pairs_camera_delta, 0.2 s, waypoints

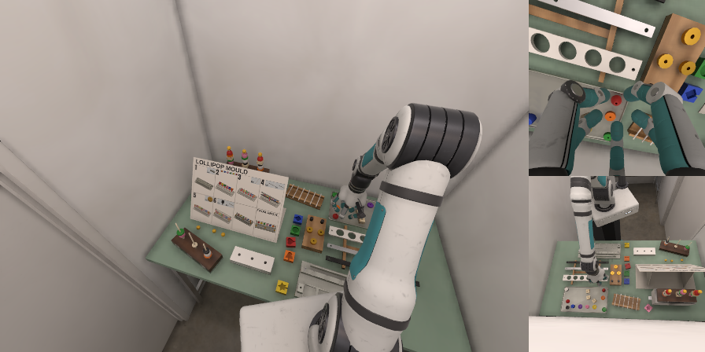R 336 148 899, -1 70 72, -57 -59 57, 41, tips 0 -28 146, 27 -9 147, 17 23 146, -17 23 147, -27 -9 147. Base. Camera 878, 0 -70 -72

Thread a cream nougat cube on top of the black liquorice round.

position x=+44 y=-13 z=+25 rotation rx=+0.4 ry=+0.7 rz=+0.0 grip=+1 thumb thumb_x=+0 thumb_y=+0 thumb_z=+0 index index_x=+0 index_y=+0 index_z=+0 middle middle_x=+0 middle_y=+0 middle_z=+0 ring ring_x=+0 ring_y=+0 ring_z=+0 little little_x=+0 little_y=+0 little_z=+0 | base forward=+0 left=+0 turn_left=+0.0
